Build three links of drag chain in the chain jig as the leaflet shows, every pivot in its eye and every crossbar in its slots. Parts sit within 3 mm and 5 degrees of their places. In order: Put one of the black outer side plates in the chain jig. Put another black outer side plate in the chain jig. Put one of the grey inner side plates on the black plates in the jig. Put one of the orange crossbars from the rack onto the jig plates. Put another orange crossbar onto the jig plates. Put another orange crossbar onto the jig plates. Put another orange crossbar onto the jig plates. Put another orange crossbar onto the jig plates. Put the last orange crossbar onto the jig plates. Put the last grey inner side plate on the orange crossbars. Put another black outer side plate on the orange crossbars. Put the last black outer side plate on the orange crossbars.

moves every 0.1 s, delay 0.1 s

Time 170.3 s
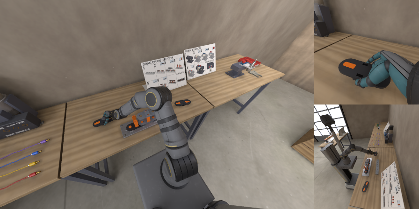C549 R405658350443577472456500590033t512507604i513570605m505536556e501573321 E474549

R501443500
R501442500
R500445500t502516499m500501499
R500461500
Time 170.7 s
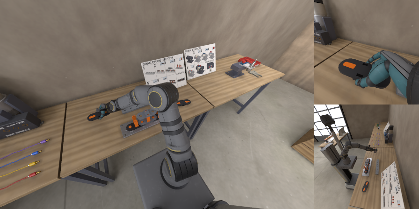C549 R405641349443577472456500590033t512507604i513570605m505536554e505563312 E474549

R500480500
hold
hold
hold
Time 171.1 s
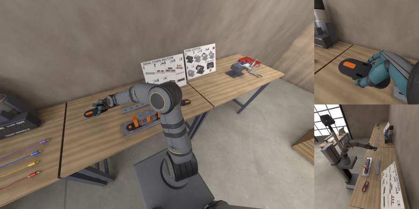C549 R405631349443577472456500590034t513507605i513570605m505537553e506559308 E474549

B499497500
B496489500
R502499501500500501500 B493478500
B489466499
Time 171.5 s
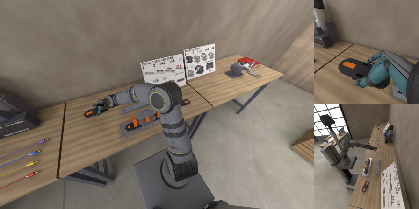C549 R406631349443577472456500590034t513507605i513570605m505537553e506559308 E474549

R503498501 B485456499
B483448499
B481442499
B480439499
